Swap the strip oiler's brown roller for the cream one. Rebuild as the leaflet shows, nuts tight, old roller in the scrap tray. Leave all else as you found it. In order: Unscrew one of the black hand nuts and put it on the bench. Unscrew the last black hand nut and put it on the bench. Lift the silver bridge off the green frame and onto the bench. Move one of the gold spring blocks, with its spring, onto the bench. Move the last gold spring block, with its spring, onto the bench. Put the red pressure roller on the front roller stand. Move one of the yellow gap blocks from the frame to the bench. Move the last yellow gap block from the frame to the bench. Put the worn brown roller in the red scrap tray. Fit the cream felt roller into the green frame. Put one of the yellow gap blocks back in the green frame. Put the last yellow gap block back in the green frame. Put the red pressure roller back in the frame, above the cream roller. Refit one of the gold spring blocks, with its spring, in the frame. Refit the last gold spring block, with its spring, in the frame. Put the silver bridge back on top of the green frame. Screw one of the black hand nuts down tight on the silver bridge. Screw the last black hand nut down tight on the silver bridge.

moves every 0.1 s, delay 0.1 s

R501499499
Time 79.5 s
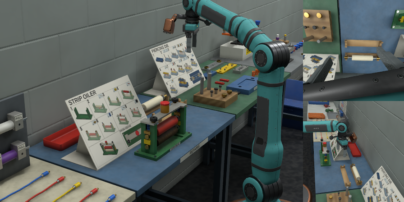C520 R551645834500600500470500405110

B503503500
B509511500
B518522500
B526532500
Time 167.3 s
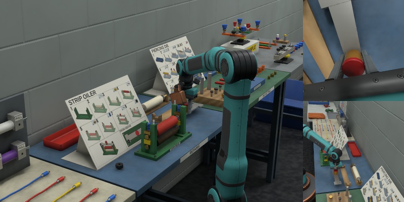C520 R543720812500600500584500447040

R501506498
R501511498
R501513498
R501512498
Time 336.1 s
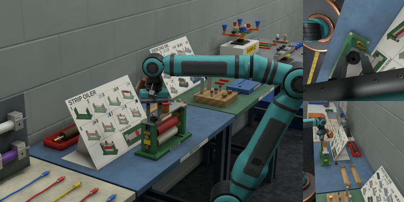C520 R503687703500600500400500509030

R500499500500566500500
R500499500500566500500
R501499500500566500500
R501499500500565500500
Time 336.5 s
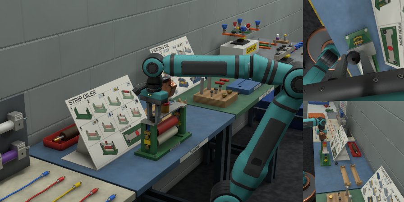C520 R503687703500600500440500580030

R501499500500561500500
R501499500500542500500
R501499500500521500510
hold
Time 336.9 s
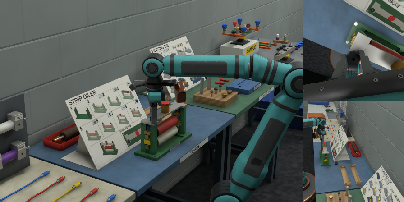C520 R503688704500600500493500600039

hold
hold
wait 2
R500499500500477500500
R500499500500454500500
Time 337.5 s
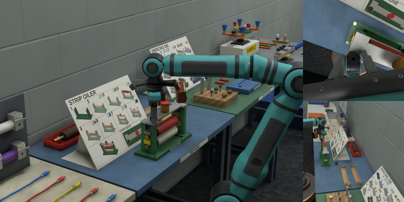C520 R503687704500600500487500599040

R500500500500438500500
R501500500500435500500
R501499500500434500500
R501499500500434500500
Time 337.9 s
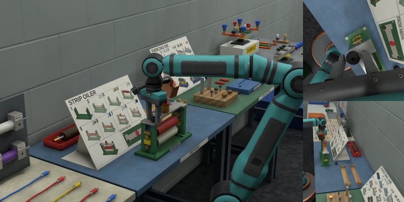C520 R503688704500600500420500559040

R501499499501434500500
R501499499501434501500
R501499500500434501500
R501499500500435500500
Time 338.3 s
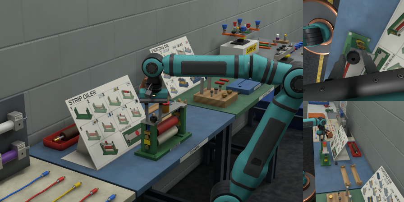C520 R503687704500600500402500480040

R500500500500435500500
R500499500500435500500
R501499500500434500500
R501499500500434500500
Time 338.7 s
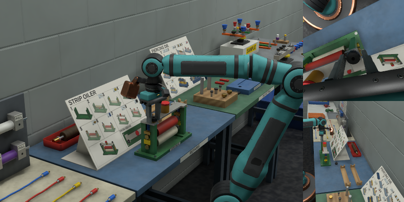C520 R503687704500600501449501414040

R501499500499434500500
R501499500499435500500
R501499500499435500500
R501500499500435500500
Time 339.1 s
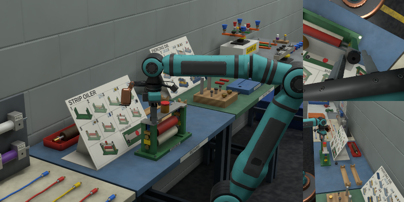C520 R503687704500600500529500404040

R500500499500434500500
R500499500500434500500
R500499500499435500500
R501499500500435500500
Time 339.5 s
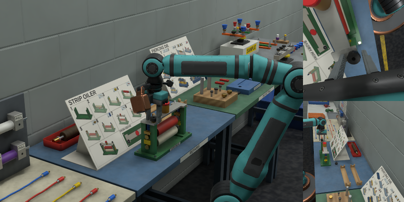C520 R503687704500600500590500457040

R501499500500435500500
R501499500500434500500
R500499500500434499500
R500500500500434499500
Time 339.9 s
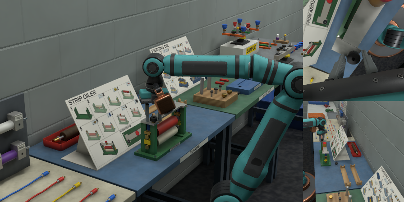C520 R503687704499600500592501538040

R501500500500435499500
R501499500500439500500
R501499499501458500500
R500499499501479500500
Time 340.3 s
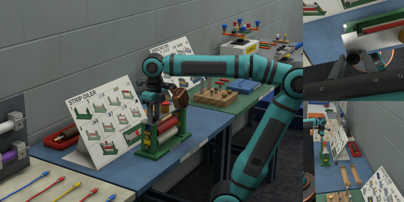C520 R503687704500600500542500591040

hold
R501499500500499500460
R501499500
hold
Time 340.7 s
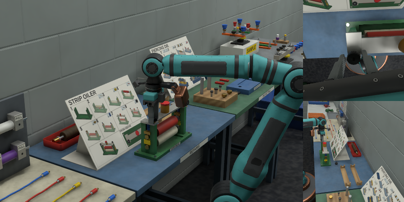C520 R503687704500600500537500593031

hold
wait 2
R501499500500521500500
R501499500500542500500
R501499500500556500500
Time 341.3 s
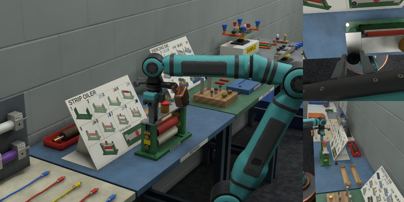C520 R503687704500600500550500587031

R501499500500559500500
R501499500500559500500
R501500500500559500500
R500500500500559500500
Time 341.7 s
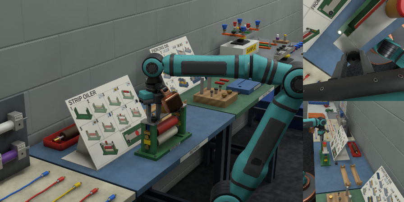C520 R503688704500600500595500530031

R500500500500559500500
R500500500500559500500
R500500500500559500500
R500500500500559500500
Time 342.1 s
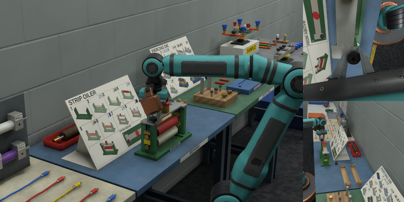C520 R503688704500600500590500457031

R500500500500559500500
R500500500500559500500
R500500500500559500500
R500500500500559500500
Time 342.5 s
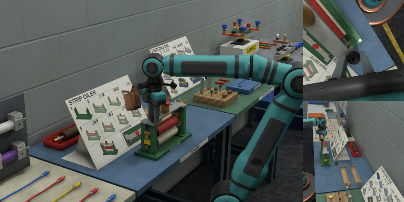C520 R503688704500600500537500407031

R500500500500559500500
R500500500500559500500
R500500500500556500500
R500500500500539500500
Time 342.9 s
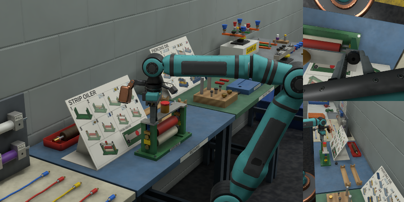C520 R503688703500600500464500407031

hold
hold
hold
hold
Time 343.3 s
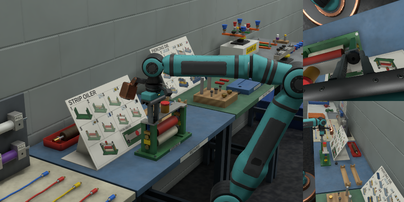C520 R503688704500600500443500418030

R501500500500517500500
R501500500501532500500
R501500500500543500500
R500499500500545500500
R500499500500545500500
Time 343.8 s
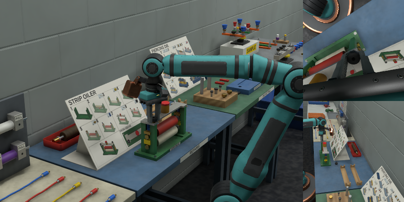C520 R503688704500600500417500445030

R500499500501543500500
R501499500500530500500
R501499499500515500500
hold
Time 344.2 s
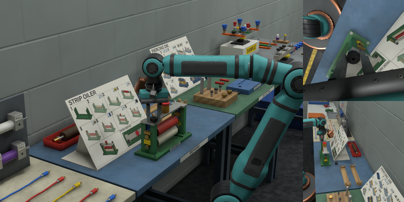C520 R503688704500600500401500487030

hold
hold
R500499499500501500516
hold
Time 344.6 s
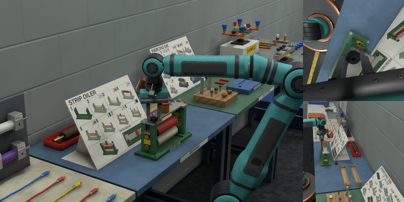C520 R503688704500600500401500488036

hold
R501500500
hold
hold
hold
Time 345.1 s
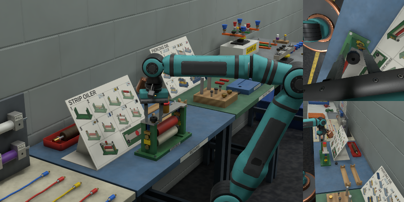C520 R503688704500600500401500489046

R501491500
R501482501
R501471508500499500500
R502465517
